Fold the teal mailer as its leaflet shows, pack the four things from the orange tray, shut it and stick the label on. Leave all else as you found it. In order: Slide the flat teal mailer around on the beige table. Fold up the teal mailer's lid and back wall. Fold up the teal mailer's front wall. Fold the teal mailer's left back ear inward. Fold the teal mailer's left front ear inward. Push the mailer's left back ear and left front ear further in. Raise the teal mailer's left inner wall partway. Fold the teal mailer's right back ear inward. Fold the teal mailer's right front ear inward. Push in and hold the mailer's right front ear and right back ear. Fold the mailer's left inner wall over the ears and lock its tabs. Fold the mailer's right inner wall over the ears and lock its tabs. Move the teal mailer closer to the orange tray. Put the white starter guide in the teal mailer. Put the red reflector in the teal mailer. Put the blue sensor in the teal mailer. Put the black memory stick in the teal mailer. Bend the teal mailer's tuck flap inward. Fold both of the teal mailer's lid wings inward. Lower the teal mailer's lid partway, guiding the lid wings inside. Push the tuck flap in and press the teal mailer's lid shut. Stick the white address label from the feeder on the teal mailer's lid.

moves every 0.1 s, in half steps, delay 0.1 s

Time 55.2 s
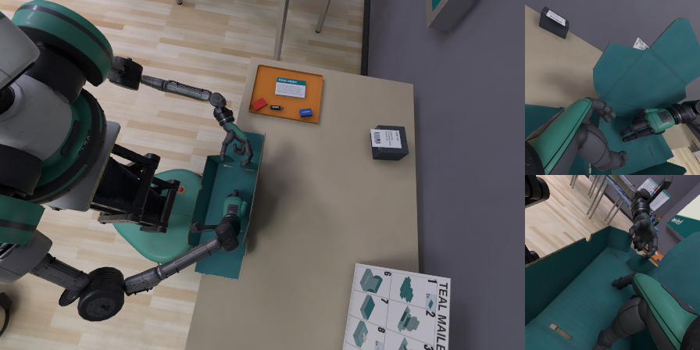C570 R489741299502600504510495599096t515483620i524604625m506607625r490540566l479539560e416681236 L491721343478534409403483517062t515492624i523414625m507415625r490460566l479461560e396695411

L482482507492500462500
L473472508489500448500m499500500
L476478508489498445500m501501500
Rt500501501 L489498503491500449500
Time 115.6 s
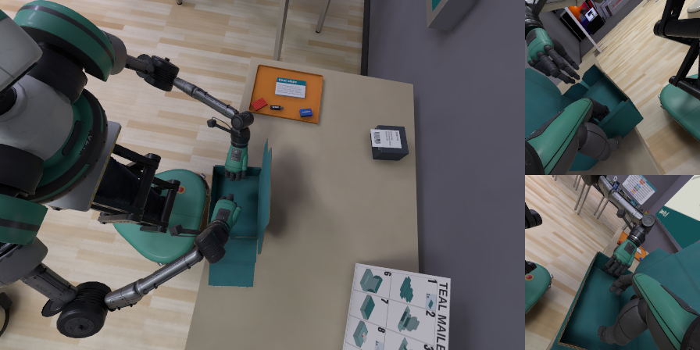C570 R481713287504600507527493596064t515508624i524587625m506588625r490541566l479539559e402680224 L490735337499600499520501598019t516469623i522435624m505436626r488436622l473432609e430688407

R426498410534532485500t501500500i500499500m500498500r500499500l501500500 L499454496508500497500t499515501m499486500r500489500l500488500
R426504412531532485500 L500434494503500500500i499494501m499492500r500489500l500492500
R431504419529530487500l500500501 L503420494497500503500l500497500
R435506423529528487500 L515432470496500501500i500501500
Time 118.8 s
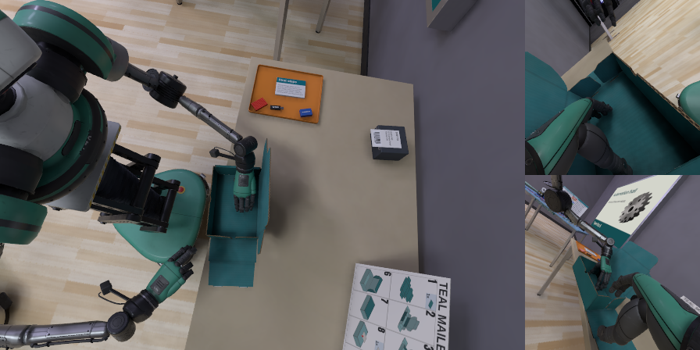C570 R455712256532587538555450567062t515508624i524586625m506586625r490540566l478539560e347671219 L497740316501600499505501600096t515512623i521394624m505395625r487393621l472396602e435689391

hold
L499520501m499498501
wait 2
Lm498497501
hold
Lt501499500m498496501
hold
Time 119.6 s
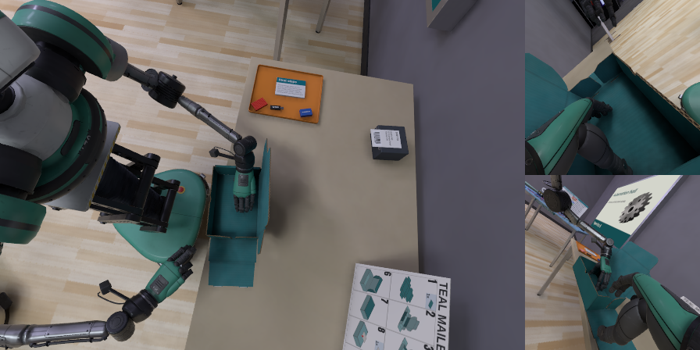C570 R455712256532587538555450567062t515508624i524586625m506586625r490540566l478539560e347671219 L497740316501600497505503600096t515513623i521395624m504395625r487393621l472396602e435690391

hold
Lm498495502
hold
hold
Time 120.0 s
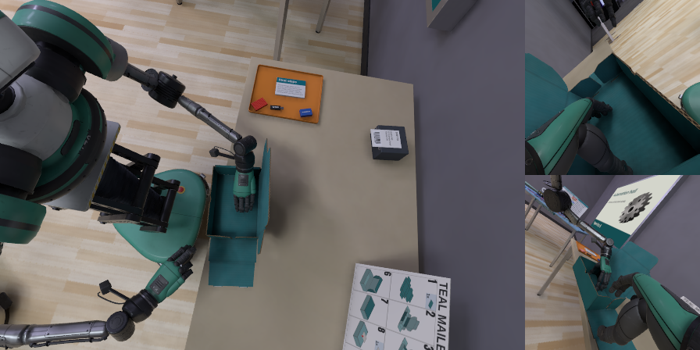C570 R455712256532587538555450567062t515508624i524586625m506586625r490540566l478539560e347671219 L497740316501600497505503600096t515513623i521395624m505395626r487393621l472396602e435690392

Lm498494500
L497520500509498503500t501499500
Lm497494500
Lt501498500m497494500
hold
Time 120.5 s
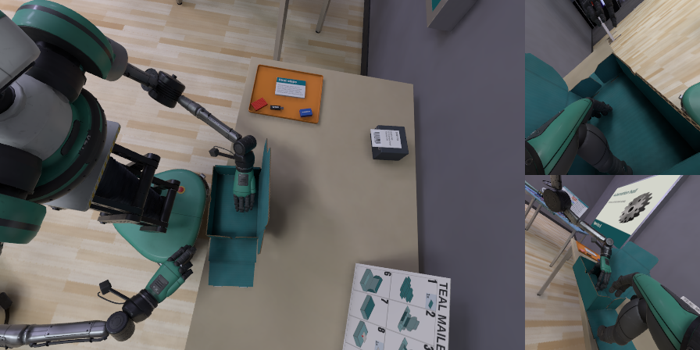C570 R455712256532587538555450567062t515508624i524586625m506586625r490540566l478539560e347671219 L497740317501600497504503600096t515512622i521395624m504394626r487393621l472396602e435690392

L499520499t502497501
Lt502496501m497494499
hold
hold
hold
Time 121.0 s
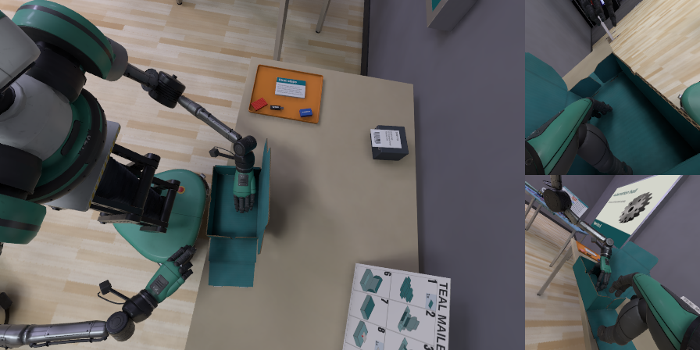C570 R455712256532587538555450567062t515508624i524586625m506586625r490540566l478539560e347671219 L497740317501600498504502600096t515511622i521395624m503391625r487393621l472396602e435690392

Lm498498501
Lm499499501
Lm499500501
Lm499500501
Lm499501501
hold
Lm499502501
R508502497500502500500
R532502489497514506500 Lm499503502
R563504480493528513500
R593508473489540520500 Lm499503502
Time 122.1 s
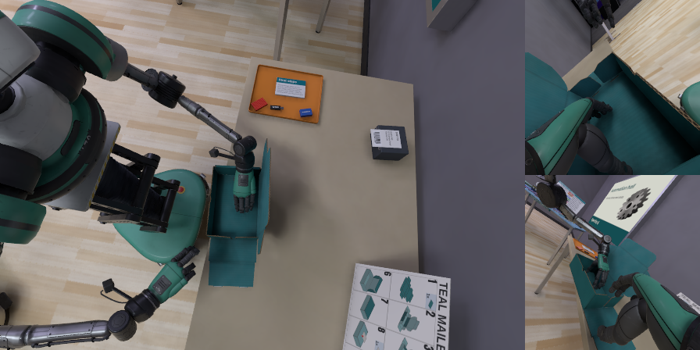C570 R461713254532589534563454563062t515508624i524586625m506586625r490540566l478539560e351670216 L497740316501600498504502600096t515511622i521395624m504392625r487393621l472396602e435690391

R613510467488548521500 Lm499504502
R621508461486552523500e600486463 L499520501
R625506459486554520500e600532502
R627508461486556520500e605566538
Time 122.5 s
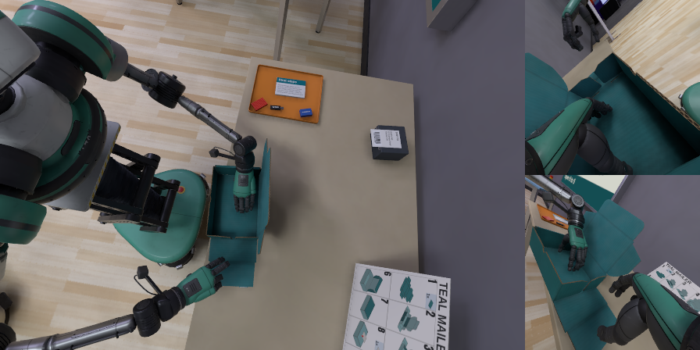C570 R483715247525595516586470541062t515508624i524586625m506586625r490540566l478539560e370669210 L497740316501600498504502600096t516511622i521395624m504392625r487393621l472396602e435690392

R628512465486552520500e614572557 Lm500504502
R627522478489538514500 Lm500505502
R623536493493522507500 Lm500505501
R616550503497510503500
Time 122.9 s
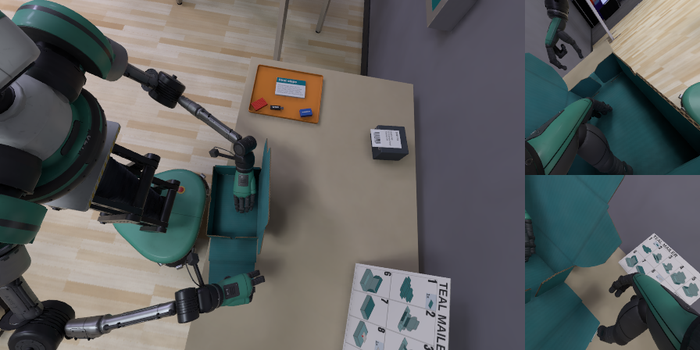C570 R507720242517598504597482518062t515508624i524586625m506586625r490540566l478539560e393680221 L497740316501600498504502600096t516511622i521395624m504392625r487393621l472396602e435690391

R606558508 Lm499506501
R572568506
R535572504 Lm499506502
R507564501 Lt500496501
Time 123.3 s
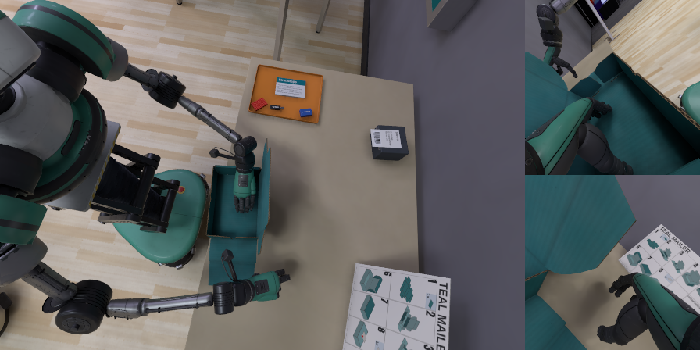C570 R522732243517599504597483517062t515508624i524586625m506586625r490540566l478539560e408682230 L497740316501600498504502600096t516512622i521395624m504392624r487393621l472396602e435690391

R499548499 Lm499507503
R490534499
R480524500
R472514501
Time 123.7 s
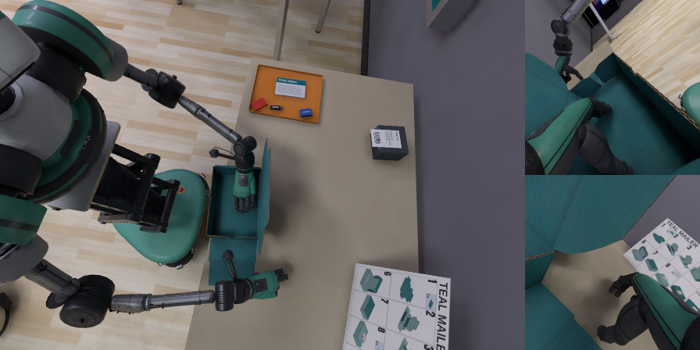C570 R520739243518598503597482517062t515509624i524586625m506586625r490540566l478539560e406684232 L497740316501600498504502600096t516512622i521395624m504393625r487393621l472396602e435690391

R465508499t500499500 Lt500496501m500507502
R462508499
R460506501t500493500 Lm499508502
R459506502t501490500
